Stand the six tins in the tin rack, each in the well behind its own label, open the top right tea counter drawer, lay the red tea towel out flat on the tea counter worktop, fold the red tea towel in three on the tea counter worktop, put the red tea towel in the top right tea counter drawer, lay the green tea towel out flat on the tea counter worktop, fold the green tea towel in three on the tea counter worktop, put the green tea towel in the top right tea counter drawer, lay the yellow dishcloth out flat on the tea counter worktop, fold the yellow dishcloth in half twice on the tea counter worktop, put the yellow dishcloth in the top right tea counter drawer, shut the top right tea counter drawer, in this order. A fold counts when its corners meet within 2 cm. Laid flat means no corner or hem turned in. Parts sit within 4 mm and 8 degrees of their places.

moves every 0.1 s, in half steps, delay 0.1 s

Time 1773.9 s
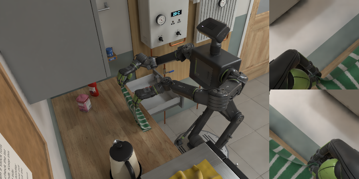C539 R457709523459584465436446445000t516547622i522555626m503552624r488549622l472551609e511727612 L479708477447584488582554518000t515457625i524447627m502454625r487453622l472451609e582674435

R479458489 L480458487499500506500e496482510
R479458489497502505500 L480458487499500506500
R478456486496500507500 L478458486499500506500
R478458486494500506500 L478460486499500506500
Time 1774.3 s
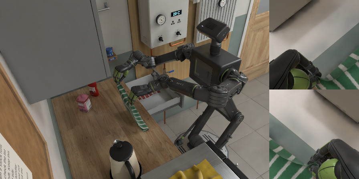C539 R452701520456582463438443447000t516547622i522555626m503552624r488549622l472551609e509722607 L473700474444582487580558518000t515457625i524447627m502454625r487453622l472451609e581671437

R478458486494500506500 L478458486499500506500
R477458488497500505500 L478458486497500508500
R477458488497500505500 L478458486499500509500
R480458487494500506500 L478458486500500507500e492488514
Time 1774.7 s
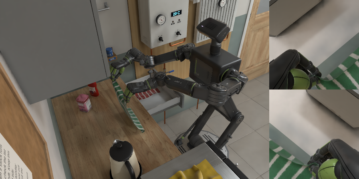C539 R446692517454579461440439448000t516547622i522555626m503552624r488549622l472551609e506718602 L467691471440579487577562517000t515457625i524447627m502454625r487453622l472451609e580669439

R480458487494500506500 L480458487499500506500
R481456488496500507500 L480458487497500508500
R481456488495500508500 L480458490499500509500
R480458490493500507500 L481458488498500511500
